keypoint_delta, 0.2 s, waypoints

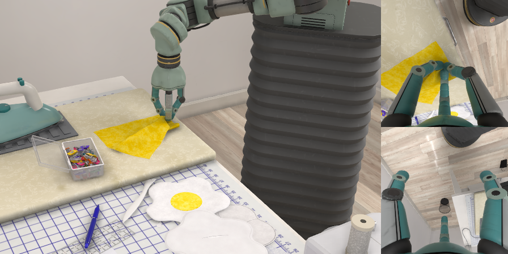R -14 530 1855, 0 100 0, -26 0 -97, 142, tips 0 -82 147, 71 41 147, -71 41 147. L -40 753 1395, 0 100 0, 84 0 54, 0, tips 0 6 147, 9 -5 147, -7 -4 145. Camera 797, 1 49 87, 100 -3 0

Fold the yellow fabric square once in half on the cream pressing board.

R500500500500500500500500500 L500500500517500511481500488t500514499i508495499m489494501
